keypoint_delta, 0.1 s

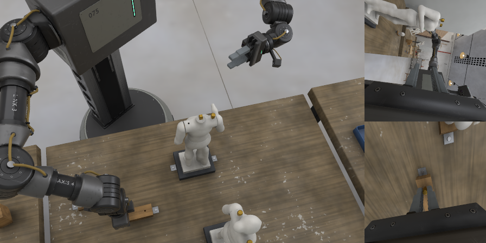R -175 1093 212, 2 100 3, -24 -2 97, 11. L 184 829 661, -83 -1 -56, -2 -100 5, 30. Base. Camera 1149, 2 89 46, 100 -2 0

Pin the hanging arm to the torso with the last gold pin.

R500496500498500511503501489 L500500500 B500500500
